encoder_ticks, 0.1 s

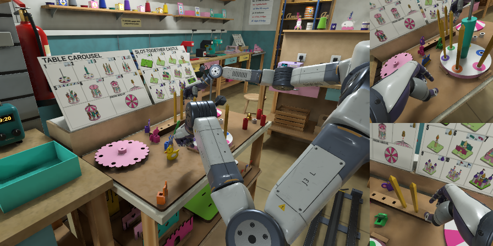R joints 71 22 -61 50 72 -50 29, 784 -123 113, 0 47 -88, 100 0 0, 16, tips 15 25 124, 16 68 126, 7 43 74, -10 40 66, -21 39 59. L joints 20 43 -18 120 54 -75 34, 504 188 88, -6 -36 -93, -98 18 0, 11, tips 15 -28 125, 15 -65 126, 6 -43 74, -10 -40 66, -22 -39 59. Torso joints 655. Base. Camera 106 754 471, 57 -72 -39, -78 -62 0
2860,2296,1352,2614,2869,1479,2376,16,15,25,124,16,68,126,7,43,74,-10,40,66,-21,39,59,2281,2539,1846,3414,2658,1193,2433,11,15,-28,125,15,-65,126,6,-43,74,-10,-40,66,-22,-39,59,655,0,0,2048

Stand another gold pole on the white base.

2852,2274,1345,2606,2851,1493,2394,16,15,25,124,15,68,126,7,43,73,-10,40,66,-22,39,60,2280,2540,1847,3413,2659,1193,2432,11,15,-28,125,15,-65,126,6,-43,75,-10,-40,66,-21,-39,59,655,0,0,2048
